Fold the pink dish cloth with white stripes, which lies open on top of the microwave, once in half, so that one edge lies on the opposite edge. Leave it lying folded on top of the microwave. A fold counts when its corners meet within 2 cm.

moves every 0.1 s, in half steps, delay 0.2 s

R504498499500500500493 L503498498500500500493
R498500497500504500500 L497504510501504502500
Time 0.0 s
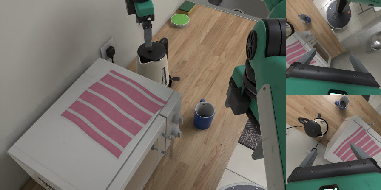C552 R494641421499600500523500403110e573591472 L545620318501600500523500403110e541581227

R489504496500510500483 L487512526501510504483
R478510495500516500500 L474522544501516507500
R468516495500522500487 L464530561502522509487
R464520493500524500500 L459536571503526510500
R463520491501526502487 L457538575504526512487
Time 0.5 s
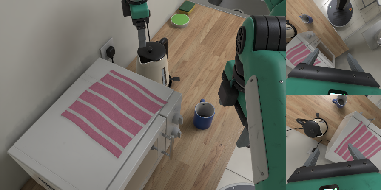C552 R488644420500600500509500400080e569585469 L538625329496600502509502400079e537584236

R463522491501528502500 L457542578503528513500
R464524490500530503487 L457544578503530513487
R465528492498530501500 L457546578503528513500
R467530493500530500487 L457548578504528512487
R467534493501530502500 L457550575504530512500
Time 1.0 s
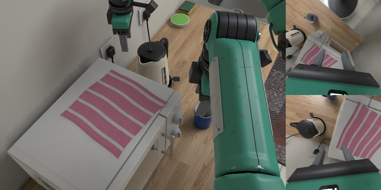C552 R478651418500600500485500401054e559578462 L526636349487599506485504401053e533591254

R471536492501528502491 L457552572504530515492
R474538493498528501500 L460558572504528515500
R478540495498530501500 L462562568503528513500
R482542496501530502500 L464566564503530513500
R486542496501528502500 L469570558504528512500
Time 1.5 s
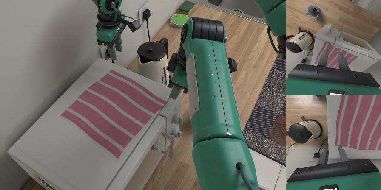C552 R468664417500600500455500411032e549577455 L513654371478597513456502410032e531600270

R491538495500524500500 L475572545504526512500
R495536497500522500500 L482572535504526512500
R498532497501518502500 L489562521503518508500
R500530497501510502500 L497550510
R503520498498504501500 L501532502
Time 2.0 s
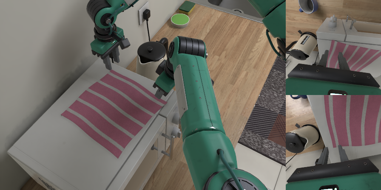C552 R465674416500600500438501421032e542578451 L507672382474594521438500421032e531612278

R504506499498502501500 L502512499501500502500
L503500498
hold
hold
hold
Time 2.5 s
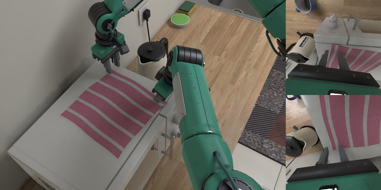C552 R465677416500600500437500423032e542579451 L506676382473594521438500421032e531614279

hold
R505496496 L505496496
R508494497
R506494498
hold
hold
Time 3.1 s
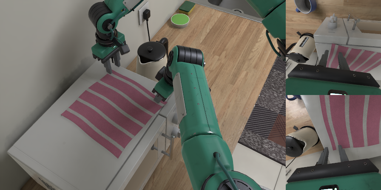C552 R465676416500600500437500423032e542579451 L507676382473594521438500421032e531614278

R503500498 L504500499
R503506498 L507510502
R503512498 L508518504
R503516498 L508522504
R503516498 L507520502
R502510499 L506514501
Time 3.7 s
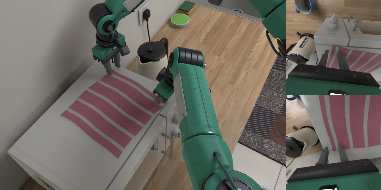C552 R465679416500600500437500423032e541580450 L507679383473594521438500421032e531615280

R502504499 L503508500
R504502499 L502504499
R504504499 L502504499
hold
R504504499
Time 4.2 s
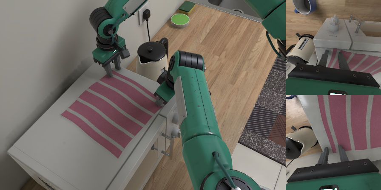C552 R465681416499600500437499423032e540581450 L508682383473594521438500421032e531616280

hold
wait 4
R504504499502500499493 L502504499500500500493
R502504496 L500502497
R501504494500500497487 L498502494502500499486
R501504494 L497504492
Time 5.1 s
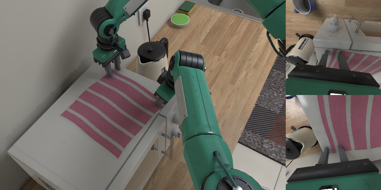C552 R465681415499600500437499423018e540581450 L507682383473594521438499421018e531616280

R499504496502500499493 L497504492500500500492
R498504494 L497504492
R499504493500500500496 L497504492500500500497
R498504491 L495504491
R499504493500500500495 L495504491500500500495
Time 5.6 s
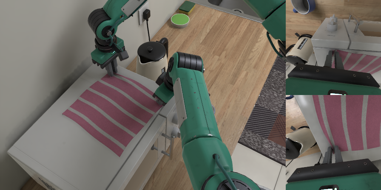C552 R464681414499600500436500423003e538580449 L506682382473594521438500421003e531616279

R498504494 L497504490
hold
L499504496
hold
hold
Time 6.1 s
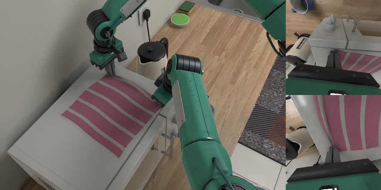C552 R463681413499600500436499423002e537580448 L505682380473594521438500421002e530616278

hold
R498490491 L497490492
R493474485501500502500 L490474485
R485456478501500504500 L486456476
R482442471501500507500 L485444468
R477432462499500508500 L480438462
R472434458499500508500 L474438457
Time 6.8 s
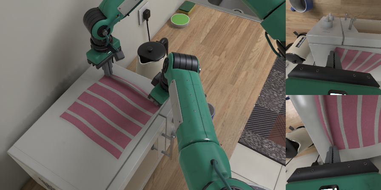C552 R459673409496600500436498423002e537576445 L502674376473594521438500421002e530612273

R463440453500500510500 L463444450
R457452445500500510500 L459456445
R452470439499500511500 L454472439
R449488436499500511500 L454490435
R452510439500500513500 L456512438
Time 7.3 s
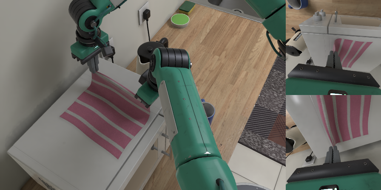C552 R450660397489599500437493423002e533570436 L493661364473594521438500422002e529606261

R453528440500500513500 L457528439
R457540445499500511500 L461540444
R460546450499498511500e455540462 L463548447
R465548456500500510500e458550472 L468550454
R471546464499500508500 L475544459
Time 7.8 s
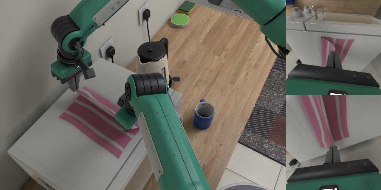C552 R435668379479598499438486423002e521575423 L479669347473594522438500422002e529612250

R479536471 L482536468
R485526478499500506500 L489526476
R493512488 L497514487
L503502495
hold
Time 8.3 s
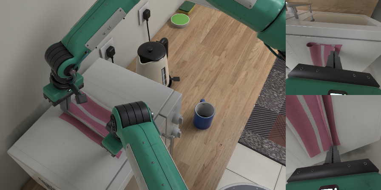C552 R429677372475597498439483423002e515581417 L473678340473594522438500421002e529617245

R502496503501500502500 L507498499499500498500
L504498499
hold
hold
R502494496 L508498497
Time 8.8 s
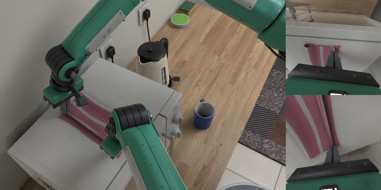C552 R429677372474597498439483423002e515581417 L473679340473594521438500421002e529617245

R501494492 L506498495
R500496487 L505498493
R500496487501500502516 L505498493500500500516
hold
R503494498500500500515 L503496498500500500530
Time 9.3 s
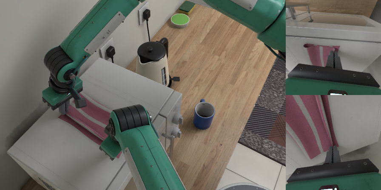C552 R428677370474597499439483423006e514581415 L473679339473594521438500421002e529617244

L504494499
R504490499500500500505 L504488499500500500505
R506472498 L506472498
R509452498500500500508 L509454495500500500507
R520430499 L520432489
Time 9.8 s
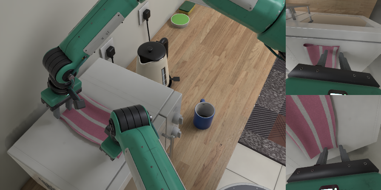C552 R428676370474597499439483423037e515580415 L473677338473594521438500422037e530616244

R534418501500500500505e526480533 L532418485500500500506
R548416500e531482542 L542418479
R557424504 L550424476
R554440501 L548440477
R544456498500500500500 L539458479
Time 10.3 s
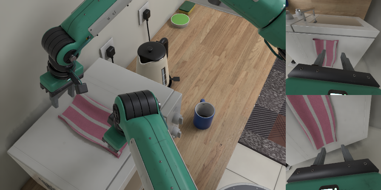C552 R436656370474597498439482423050e524571424 L480658335473594521438500421050e532604237

R524476499 L522478485
L508492494
hold
hold
hold
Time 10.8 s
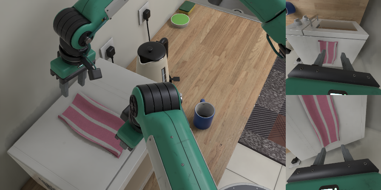C552 R443649370474597498439482423050e528568427 L487650331473594521438500421050e533601233

hold
R508496497 L508496497
R508496497
hold
hold
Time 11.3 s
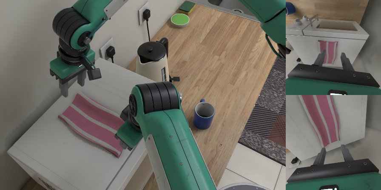C552 R444649370474597498439482423050e528568427 L487650332473594521438500422050e533601233

L504498499
hold
hold
hold
hold
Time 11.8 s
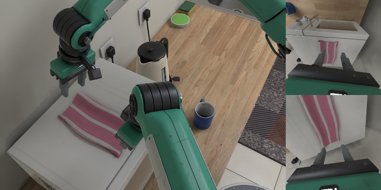C552 R444649370474597498439482423050e528568427 L487650332473594521438500422050e533601233

hold
hold
hold
hold
hold
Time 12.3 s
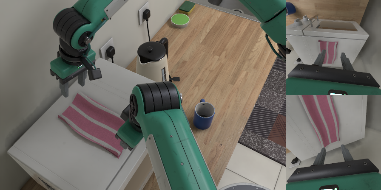C552 R444649370474597498439482423050e528568427 L487650332473594521438500422050e533601233

hold
hold
hold
hold
hold
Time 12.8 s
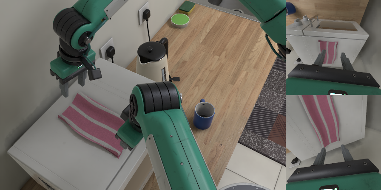C552 R444649370474597498439482423050e528568427 L487650332473594521438500422050e533601233

done
